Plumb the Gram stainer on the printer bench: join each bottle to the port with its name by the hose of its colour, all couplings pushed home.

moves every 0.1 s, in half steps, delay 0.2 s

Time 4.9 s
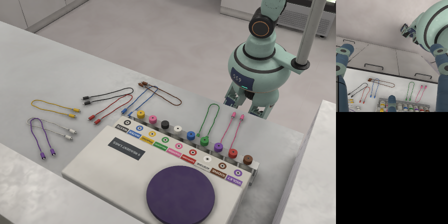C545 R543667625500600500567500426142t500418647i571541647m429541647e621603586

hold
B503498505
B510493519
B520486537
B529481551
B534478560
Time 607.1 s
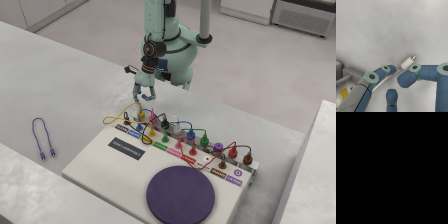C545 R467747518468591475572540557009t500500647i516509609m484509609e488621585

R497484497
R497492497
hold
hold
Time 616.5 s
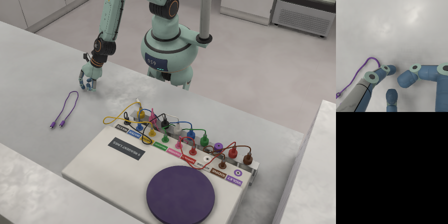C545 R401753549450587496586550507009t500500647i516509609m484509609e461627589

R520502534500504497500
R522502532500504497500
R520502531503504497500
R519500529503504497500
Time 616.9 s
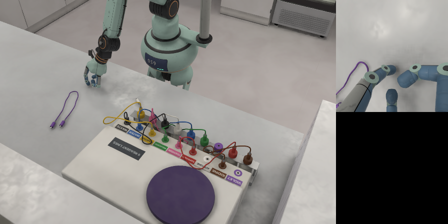C545 R406753556451587497587549505009t500500647i516509609m484509609e462624592

R514502522
R510502515499502499500
hold
R501500501
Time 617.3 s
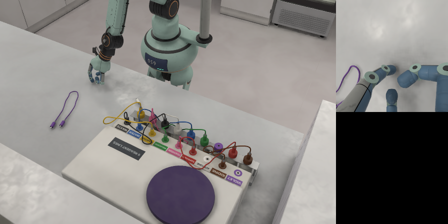C545 R410754561453588498588547503009t500500647i516509609m484509609e464622594

hold
hold
R501482501501502501500
R500462503503506503500
R499446501503516506500
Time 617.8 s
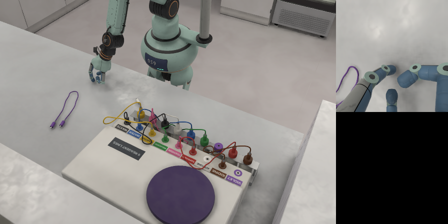C545 R410753562453588498588547502009t500500647i516509609m484509609e464621595

R496442501504524510500
R496444501506528511500
R494450503506528511500
R493454504504528513500
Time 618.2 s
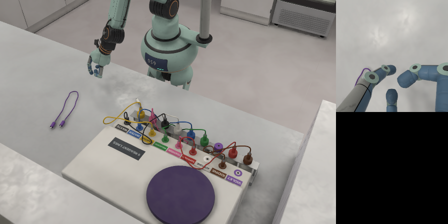C545 R410742563448585507585552492009t500500647i516509609m484509609e469617599

R494456503506528514500
R494462503507528513500
R494464503506528511500
R494464503504530513500
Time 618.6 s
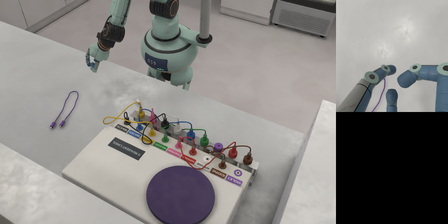C545 R408731564444580522576560477009t500500647i516509609m484509609e472615600

R496464504506530514500
R493466504507528513500
R493468504506528511500
R493470504504526513500
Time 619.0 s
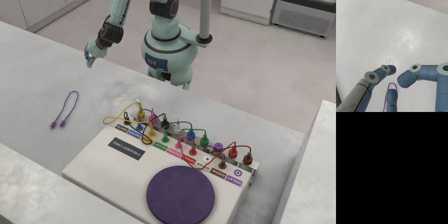C545 R407723565443573537564568464009t500500647i516509609m484509609e473617597

R492472503506524511500
R493478502504518507500
R496486501503512506500
R499494501501506504500
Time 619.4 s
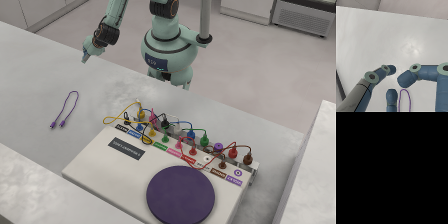C545 R406716567446567551549574455009t500500647i516509609m484509609e471619594

hold
hold
Rt500496502i501501504m499501504
Rt500476507i509505521m492505521
Rt500451508i529517537m471517537
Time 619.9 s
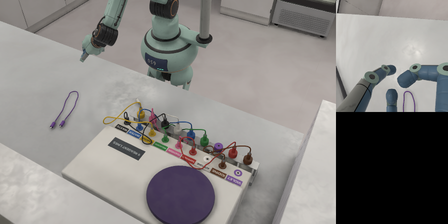C545 R405715567447566553547575454009t500500647i516509609m484509609e471620593

Rt500433501i543525534m457525534
Rt500442493i546526517m454527517
Rt500463491
Ri515508498
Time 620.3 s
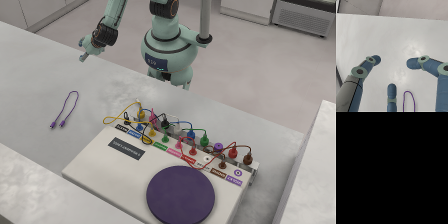C545 R405715567447566553547575454076t500455655i540523644m460523644e471620593

Ri505503499m495503499
hold
B500501500
B500504500
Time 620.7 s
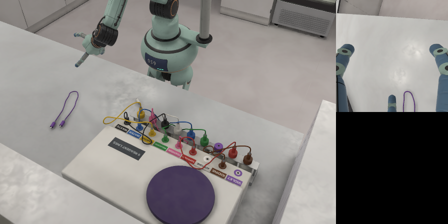C545 R405715567447566553547575454142t500418647i571541647m429541647e471620593

B500508500
B500512500
B500516500
B500520500
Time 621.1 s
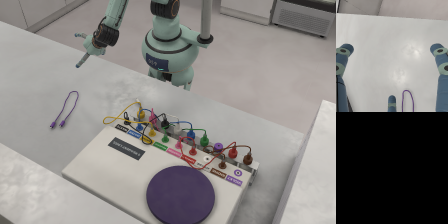C545 R407715566447566553547575454142t500418646i571541647m429541647e472620592

B500523501
B500526501
B500529500
B500532500
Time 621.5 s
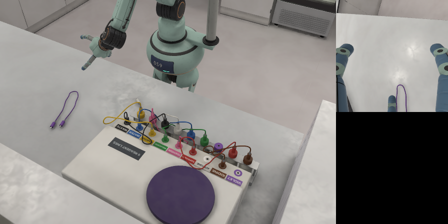C545 R415715561446566553547575454142t500418646i571541647m429541647e479620588

B500534501
B500535501
B500536500
B500537500
